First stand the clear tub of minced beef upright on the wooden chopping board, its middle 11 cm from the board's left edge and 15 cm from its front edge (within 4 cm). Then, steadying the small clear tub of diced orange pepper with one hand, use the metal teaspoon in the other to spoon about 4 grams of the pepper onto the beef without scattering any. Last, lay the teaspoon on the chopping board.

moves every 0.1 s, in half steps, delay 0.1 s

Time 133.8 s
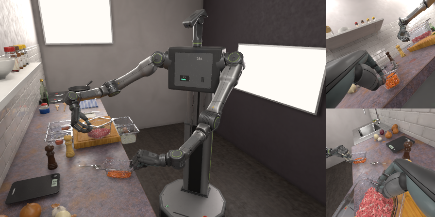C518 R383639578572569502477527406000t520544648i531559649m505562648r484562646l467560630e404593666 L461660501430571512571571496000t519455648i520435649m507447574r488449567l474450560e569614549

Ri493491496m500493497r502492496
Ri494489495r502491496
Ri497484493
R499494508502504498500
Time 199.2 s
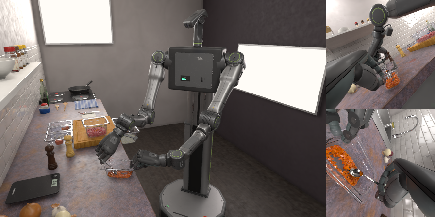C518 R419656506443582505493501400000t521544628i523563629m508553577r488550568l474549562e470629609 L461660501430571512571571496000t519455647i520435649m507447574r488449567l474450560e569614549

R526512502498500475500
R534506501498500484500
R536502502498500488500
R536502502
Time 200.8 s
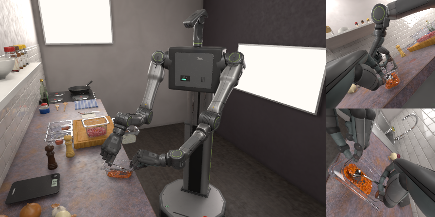C518 R429659506470595502493500400000t521545628i523563629m508553577r488550568l474549562e465628610 L461660501430571512571571496000t519455648i520435649m507447574r488449567l474450560e569614549

R487498504496500463500
R485498504496500463500
R483498503494500461500
R481498505494500459500
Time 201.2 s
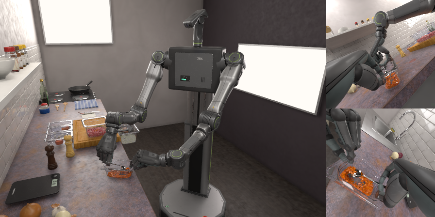C518 R427660506490600500493499400000t521545628i523563629m508553577r488550568l474549562e454624612 L461660501430571512571571496000t519455648i520435649m507447574r488449567l474450560e569614549

R481496505494500459500t502504498i500497499
R481494507495500457500
R480492509493500456500
R478490511493500454500
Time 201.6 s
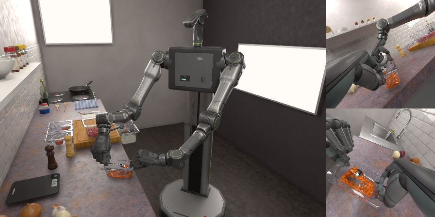C518 R425660507513599498492499400000t522545628i523563630m508553577r488550568l474549562e444619613 L461660501430571512571571496000t519455648i520435649m507447574r488449567l474450560e569614549

R478488511493500454500
R480488509494502461500
R484490510495502469500
R493492507497502479500
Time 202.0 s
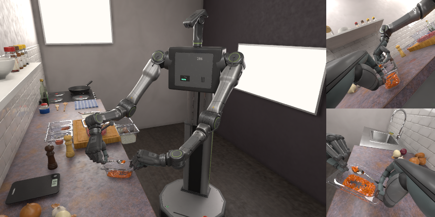C518 R422658508537593494492497400000t523545628i523563630m508553577r488550568l474549562e436615614 L461660501430571512571571496000t519455648i520435649m507447574r488449567l474450560e569614549

hold
R502494502t499503499i500496498
hold
hold
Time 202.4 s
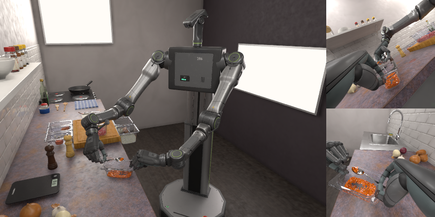C518 R422658508543590493491497400000t522545628i522562630m508553577r488550568l474549562e435614614 L461660501430571512571571496000t519455648i520435649m507447574r488449567l474450560e569614549

hold
hold
hold
hold
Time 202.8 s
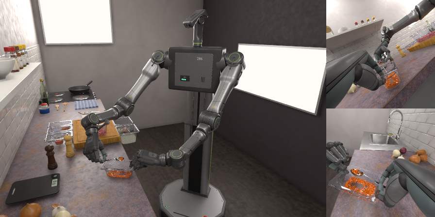C518 R422658508543590493491497400000t522545628i522562630m508553577r488550568l474549562e435614614 L461660501430571512571571496000t519455648i520435649m507447574r488449567l474450560e569614549

Rt500504498i501496498
hold
hold
hold
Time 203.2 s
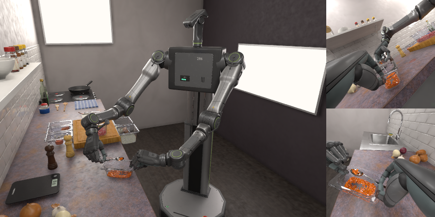C518 R422658508543590493491497400000t521546628i523562630m508553577r488550568l474549562e435614614 L461660501430571512571571496000t519455648i520435649m507447574r488449567l474450560e569614549

hold
hold
hold
hold
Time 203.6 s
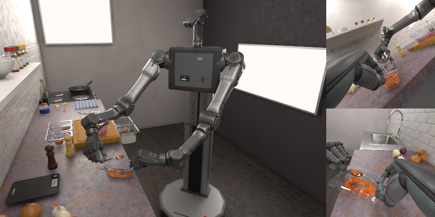C518 R422658508543590493491497400000t521546628i523562630m508553577r488550568l474549562e435614614 L461660501430571512571571496000t519455648i520435649m507447574r488449567l474450560e569614549

hold
R504494503492500501500
R504488503481502503500
R503484505471506504500
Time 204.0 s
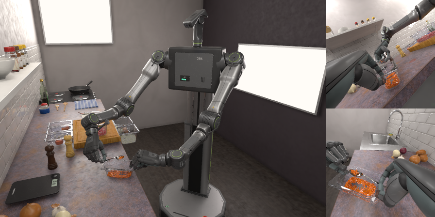C518 R422657508543590492491495401000t521546628i523561630m508553577r488550568l474549562e435615616 L461660501430571512571571496000t519455648i520435649m507447574r488449567l474450560e569614549

R503480507465508503500
R503480507461508504500
R503480505459508504500
R503480505459508504500
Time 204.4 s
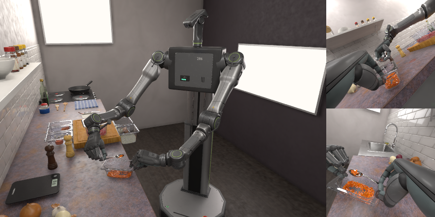C518 R422654508540588473488476404000t521546628i523561630m508553577r488550568l474549562e436620625 L461660501430571512571571496000t519455648i520435649m507447574r488449567l474450560e569614549

R501476508461506502500
R490464523469504501500
R480450539480502501500
R466442560490500500500
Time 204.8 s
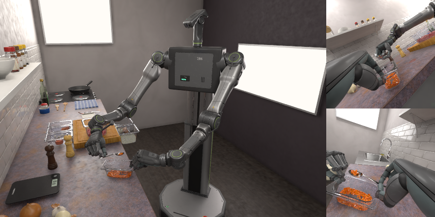C518 R421650509537581455485457411000t521546628i523561630m508553577r488550568l474549562e436623634 L461660501430571512571571496000t519455648i520435649m507447574r488449567l474450560e569614549

R459440571496498499500
R455446580498496500500
R453450582
R453456584500496500500
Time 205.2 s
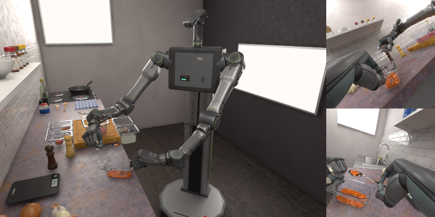C518 R414641520537580453486454412000t521546628i523561630m508553577r488550568l474549562e428620646 L461660501430571512571571496000t519455648i520435649m507447574r488449567l474450560e569614549

R450458585500494498500
R450462587
R448464587500494498500
R448468587
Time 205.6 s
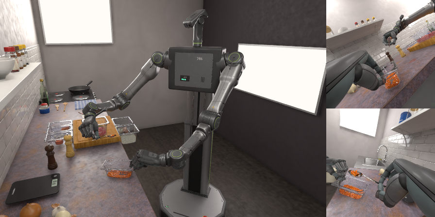C518 R405635534539580454488455412000t521546628i523561630m508553577r488550568l474549562e419613659 L461660501430571512571571496000t519455648i520435649m507447574r488449567l474450560e569614549

R448468587500496500500
R448472589500496500500
R448472589500496498500
R447476591500496498500
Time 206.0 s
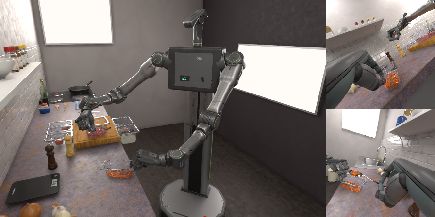C518 R396630548540580455490454412000t521546628i523561630m508553577r488550568l474549562e412604671 L461660501430571512571571496000t519455648i520435649m507447574r488449567l474450560e569614549

R447478591500496498500
R447480591500496500500
R447480591500494500500
R447482591
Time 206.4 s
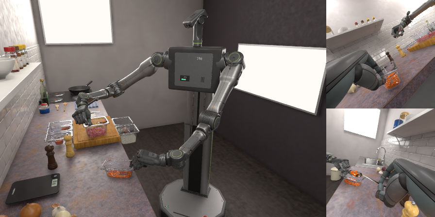C518 R387627562541579455492455411000t521546628i523561630m508553577r488550568l474549562e408595682 L461660501430571512571571496000t519455648i520435649m507447574r488449567l474450560e569614549

R447484591500496498500
R447488591500496498500
R447490591500496500500
R447494591500494500500
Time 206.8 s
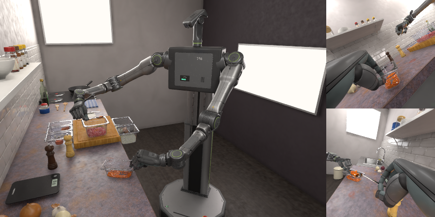C518 R378625577543579456493455411000t521546628i523561630m508553577r488550568l474549562e405586689 L461660501430571512571571496000t519455648i520435649m507447574r488449567l474450560e569614549

R447496591
R447500591500496498500
R448504589500496498500
R453508582500496500500
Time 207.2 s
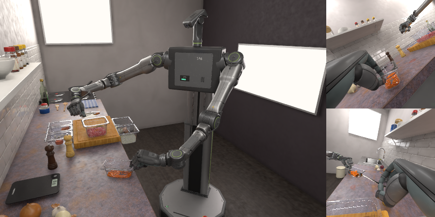C518 R368625591544579457495454411000t521546628i523561630m508553577r488550568l474549562e403581693 L461660501430571512571571496000t519455648i520435649m507447574r488449567l474450560e569614549

R458512572500496500500
R468516562502496500500
R474518551502496500500
R479518541
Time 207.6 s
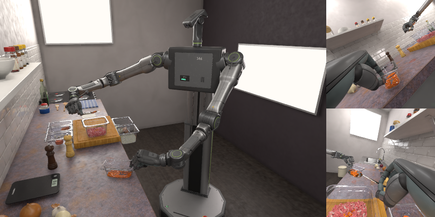C518 R360628604545579458497454411000t521546628i523561630m508553577r488550568l474549562e403580692 L461660501430571512571571496000t519455648i520435649m507447574r488449567l474450560e569614549

R485518532
R491512521
R498506512500498500500
hold
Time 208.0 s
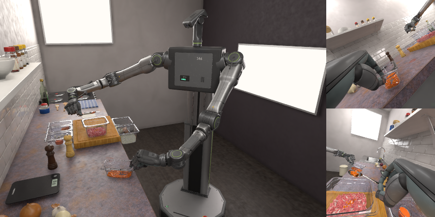C518 R358630608545579458498454411000t521546628i523561630m508553577r488550568l474549562e403581690 L461660501430571512571571496000t519455648i520435649m507447574r488449567l474450560e569614549

hold
hold
hold
hold
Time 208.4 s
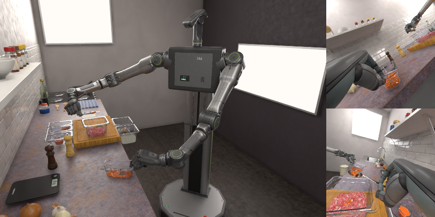C518 R358630608545579459499454411000t521546628i523561630m508553577r488550568l474549562e402581689 L461660501430571512571571496000t519455648i520435649m507447574r488449567l474450560e569614549

hold
R506494501
hold
hold
hold
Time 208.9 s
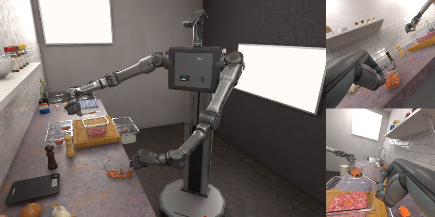C518 R358630608545579459499454411000t521546628i523561630m508553577r488550568l474549562e402581690 L461660501430571512571571496000t519455648i520435649m507447574r488449567l474450560e569614549

R504494501505500507500
R504490501510500516500
R502486500516500529500
R502484500519500535500
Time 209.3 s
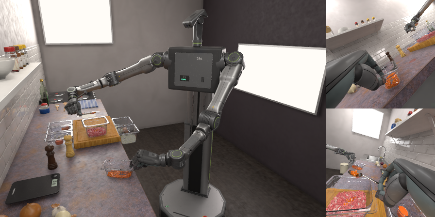C518 R357630608540583462502458409000t521546628i523561630m508553577r488550568l474549562e402578693 L461660501430571512571571496000t519455648i520435649m507447574r488449567l474450560e569614549

R502482500522500542500
R504484501522502542500
R506484501524502542500
R508486501524504542500
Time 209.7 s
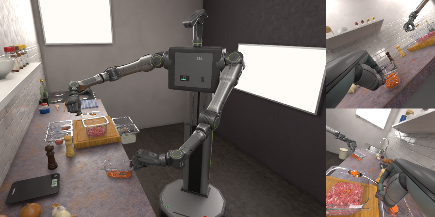C518 R356628608519594474509471405000t521546628i523561630m508553577r488550568l474549562e402569701 L461660501430571512571571496000t519455648i520435649m507447574r488449567l474450560e569614549

R510486502524506542500
R512488500524508540500
R514490500524508540500
R516490500524510540500
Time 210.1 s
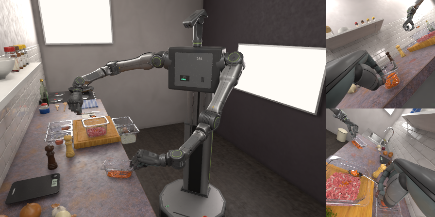C518 R356628609496599487510488401000t521546628i523561630m508553577r488550568l474549562e402558707 L461660501430571512571571496000t519455648i520435649m507447574r488449567l474450560e569614549

R516492500522510538500
R518492501521512536500
R518492501519512533500
R518494501519514533500
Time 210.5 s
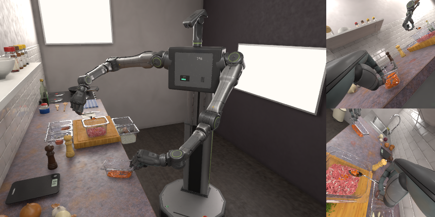C518 R358627610476597501505502400000t521546628i523561630m508553577r488550568l474549562e402551709 L461660501430571512571571496000t519455648i520435649m507447574r488449567l474450560e569614549

R518494501521514536500
R520494501521516536500
R522494499520520538500
R522494499520522538500t500503499
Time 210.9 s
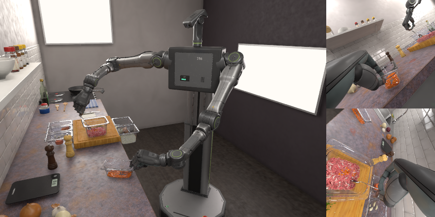C518 R360626610458590514495514401000t521547627i523561629m508553577r488550568l474549562e402555708 L461660501430571512571571496000t519455648i520435649m507447574r488449567l474450560e569614549

R524494502520524540500
R524494502518524539500i500497498
R526494502518526539500t500503499
R528496502519528537500
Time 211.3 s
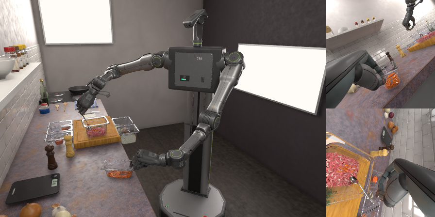C518 R362625611443577529479520404000t521547627i523561629m508553577r488550568l474549562e405573704 L461660501430571512571571496000t519455648i520435649m507447574r488449567l474450560e569614549

R530496503517528537500
R530498501517530537500
R532498501517530537500
R532500501517528537500
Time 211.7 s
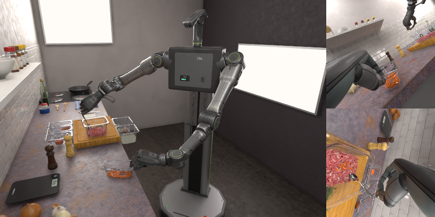C518 R366624611435562544459521411000t521547627i523561629m508553577r488550568l474549562e413598694 L461660501430571512571571496000t519455648i520435649m507447574r488449567l474450560e569614549

R537500498518524539500
R542500492520514542500
R545498487522506544500
R547498483524500544500
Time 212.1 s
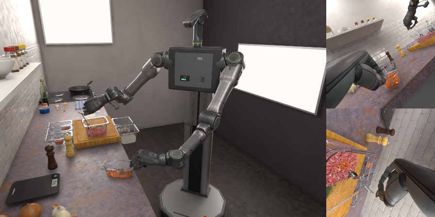C518 R371623611428543555446517417000t521547627i523561629m508553577r488550568l474549562e430620682 L461660501430571512571571496000t519455648i520435649m507447574r488449567l474450560e569614549

R547500481525496544500
R547502481526492542500
R545504483526492540500
R539504486523492534500
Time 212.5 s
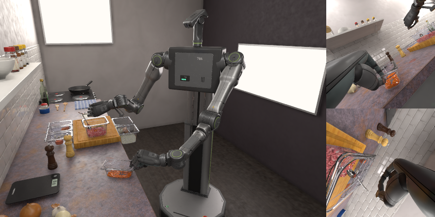C518 R378622608419515557445514418000t521547627i523561629m508553577r488550568l474549562e452635675 L461660501430571512571571496000t519455648i520435649m507447574r488449567l474450560e569614549

R530504488516494525500
hold
R509502497505496507500
hold
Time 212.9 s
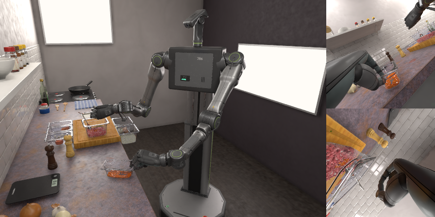C518 R381622606417506556445514417000t521547627i523561629m508553577r488550568l474549562e462639674 L461660501430571512571571496000t519455648i520435649m507447574r488449567l474450560e569614549

hold
hold
hold
hold
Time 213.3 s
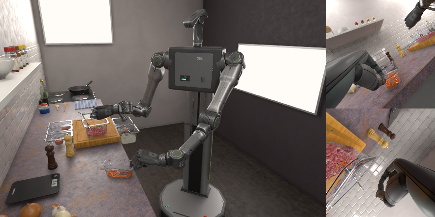C518 R381622606417505555446514417000t521547627i523561629m508553577r488550568l474549562e462639674 L461660501430571512571571496000t519455648i520435649m507447574r488449567l474450560e568614549

Lt500491497
R502500500
hold
hold
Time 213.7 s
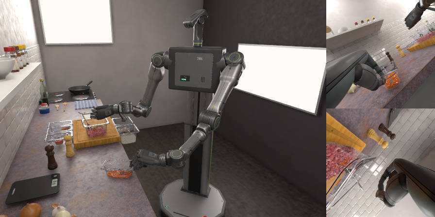C518 R381622606417505555446514417000t521547627i523561629m508553577r488550568l474549562e462639674 L461660501430571512571571496000t519455648i520435649m507447574r488449567l474450560e568614549

hold
hold
hold
hold
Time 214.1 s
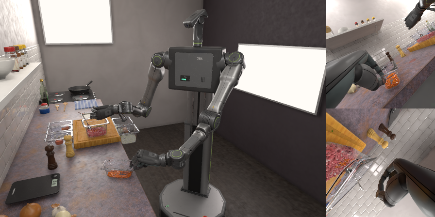C518 R380622606417505555446514417000t521547627i523561629m508553577r488550568l474549562e462639674 L461660501430571512571571496000t519455648i520435649m507447574r488449567l474450560e568614549

hold
hold
hold
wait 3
Rt500499503i500501502
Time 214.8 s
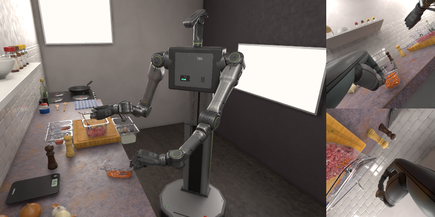C518 R380622606417505555446514417000t521547627i523561629m508553577r488550568l474549562e462639674 L461660501430571512571571496000t519455648i520435649m507447574r488449567l474450560e568614549

Rt500487514i496521517m499500502r500500501l500500501
Rt498463521i494546521m499501504r500498503l501499502
Rt499450516i496556512m500499506r500498508l500499502
Rt498460505i500538500m500500507r499500506l500499504
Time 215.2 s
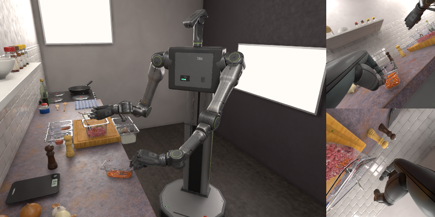C518 R380622606417505555446514417051t520511649i517607651m507554581r489548572l475548564e462639674 L461660501430571512571571496000t519455648i520435649m507447574r488449567l474450560e568614549

Rt498477498m500499506r500500504l500499503
Rt499489497i501505498m500499505r500500503
Rt499495499l500500502
Ri500501500l500500502
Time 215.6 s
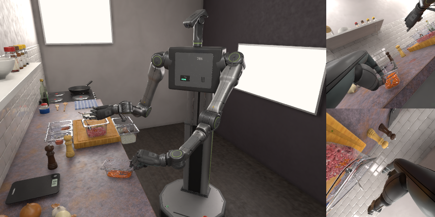C518 R380622606417505555446514417082t518488647i518623647m508552588r488548578l474548567e462639674 L461660501430571512571571496000t519455648i520435649m507447574r488449567l474450560e568614549

R502494498t500506501i500492502r500500501l501499504
R496486489492498501500t500510501i500488502
R490474476482494499500t500512501i500486501
R480462462470490499500t500511500i500489500
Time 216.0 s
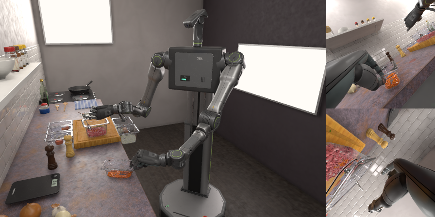C518 R380621605416507554447511416066t518497648i518611649m508552588r488548579l475547571e460639673 L461660501430571512571571496000t519455648i520435649m507447574r488449567l474450560e568614549

R473452451460486498500t500510500i500490500
R468446446456484497500t500510500i500490500
R466442442454484495500t500511500i500489500
R466442444454484495500t500511500i500489500
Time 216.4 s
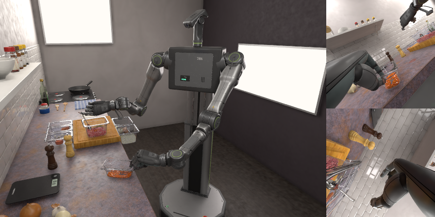C518 R374614596413520544453492412046t518511648i518598649m508552588r488548579l475547571e449634671 L461660501430571512571571496000t519455648i520435649m507447574r488449567l474450560e569614549

R466442444455484493500t500510500i500489500
R468444446455484491500t500510500i500489500
R468444448455484489500t500510500i500489500
R469446453456484485500t500510500i500495500
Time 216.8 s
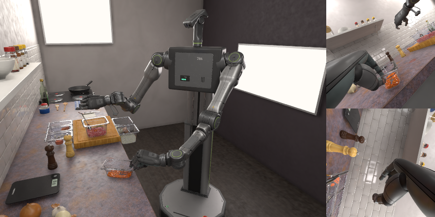C518 R368606586411534530460472413026t518524648i518583649m508552588r488548579l475547571e437627670 L461660501430571512571571496000t519455648i520435649m507447574r488449567l474450560e569614549

R469448455456484483500t500505500
R468450459456486481500t500503499i500494499m500500499r500500499l500500499
R469456463457488479500t500501500i499498500m500500501r500499500l500499500
R468458469457490475500t500503500i499498500m500500501l500500501
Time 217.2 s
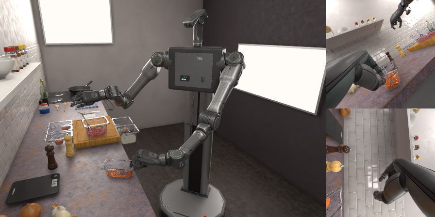C518 R362599577414550511462453420018t518530648i518579649m508552588r488548579l475546571e424617671 L461660501430571512571571496000t519455648i520435649m507447574r488449567l474450560e569614549

R469464475460490472500t500504499i500498499m499500500r500500499l500501500
R471470481462492470500t500501500i500499500m499500500r500501500l500501500
R472476488464496468500t500501500i500501500
R475480492465498466500r500500501
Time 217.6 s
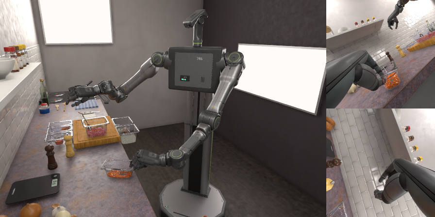C518 R358596573422563498458445428015t518532648i518578649m507552588r488548578l474547571e413605674 L461660501430571512571571496000t519455648i520435649m507447574r488449567l474450560e569614549

R474484498465502464500
R475490504467504465500
R476496508469506463500
R480498513471508463500
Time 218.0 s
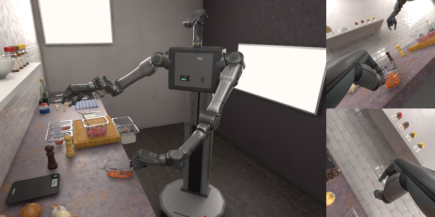C518 R354595572437576486445443439015t518532648i518579649m507552588r488548579l474547571e406593679 L461660501430571512571571496000t519455648i520435649m507447574r488449567l474450560e569614549

R481502517472510461500
R482504522474512462500
R482508524474514462500
R484510528476516462500
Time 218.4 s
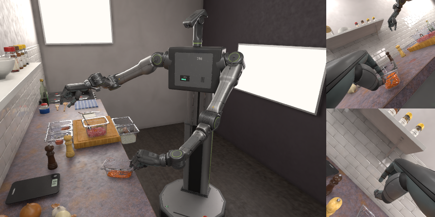C518 R351597574453585477429448452015t518532648i518579649m507552588r488548579l474547571e402583684 L461660501430571512571571496000t519455648i520435649m507447574r488449567l474450560e569614549

R486510528477516464500
R493504521486512476500
hold
R503498505
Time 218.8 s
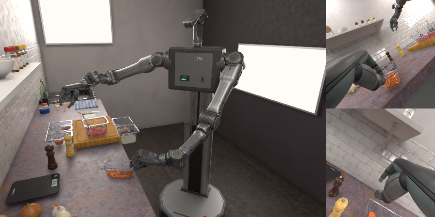C518 R349598577466589471418456462015t518532648i518579649m507552588r488548579l474547571e400576688 L461660501430571512571571496000t519455648i520435649m507447574r488449567l474450560e569614549

hold
R502496502500500500500
hold
hold
R504498503498502498500
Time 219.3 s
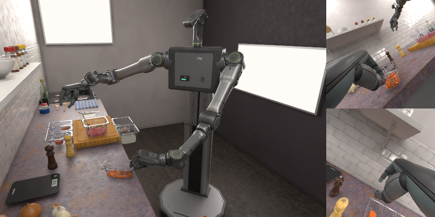C518 R349598578466590471418457462015t518532648i518579649m507552588r488548579l474547571e400576689 L461660501430571512571571496000t519455648i520435649m507447574r488449567l474450560e569614549

R500504512494508489500
R497510522488514476500
R491516533483520467500
R490518539479522464500
